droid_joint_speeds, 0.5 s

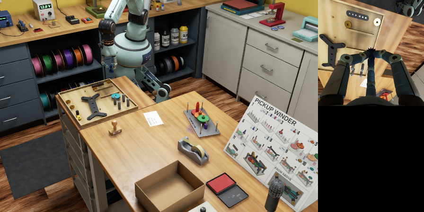R joints 77 38 79 11 62 -126, 115 -568 951, 0 1 -100, 72 69 1, 8, tips 0 -11 145, 12 7 146, -10 6 146. Torso joints 233. Base. Camera 1153 -1930 1824, -38 73 -56, 88 47 1

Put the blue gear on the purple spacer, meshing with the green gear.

[0.00, 0.00, 0.00, 0.00, 0.00, 0.00, 1.00, 0.000, 0.000, 0.000, 0.000, 0.000, 0.000, 0.000, 0.000, 0.000, 0.000, 0.245, 0.043, 0.000]
